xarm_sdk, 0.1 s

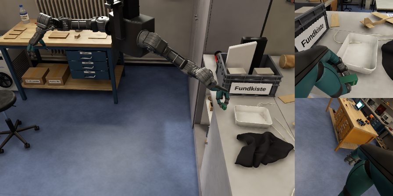R 581 -288 1109, 0 0 -100, 100 0 0, 96, tips 15 -12 123, 21 106 124, 4 106 125, -13 107 122. L 98 836 943, 27 40 -87, 92 -39 10, 13, tips 15 -33 124, 24 -60 125, 7 -61 124, -10 -43 56. Base. Camera 1211 1219 1887, -58 -51 -63, -65 76 -2
right.set_servo_cartesian([581.0, -288.0, 1109.1, 180.0, 0.0, 90.0])
right.set_gripper_position(850)
right.move_thumb(14.9, -12.0, 123.1)
right.move_index(21.1, 105.6, 124.2)
right.move_middle(3.9, 106.3, 125.3)
right.move_ring(-12.5, 106.7, 121.6)
left.set_servo_cartesian([97.7, 836.5, 942.7, 173.2, -28.2, 70.3])
left.set_gripper_position(114)
left.move_thumb(15.5, -32.7, 123.9)
left.move_index(24.1, -60.0, 125.0)
left.move_middle(6.7, -61.3, 124.4)
left.move_ring(-10.0, -43.0, 56.1)
base.move(0.0, 0.0, 0.0)

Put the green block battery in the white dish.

right.set_servo_cartesian([580.9, -288.2, 1108.8, 180.0, 0.0, 90.0])
left.set_servo_cartesian([87.7, 860.6, 942.6, 171.9, -29.9, 74.3])
left.set_gripper_position(0)
left.move_thumb(17.1, -47.6, 119.0)
left.move_index(22.6, -52.1, 122.2)
left.move_middle(6.4, -53.7, 120.9)
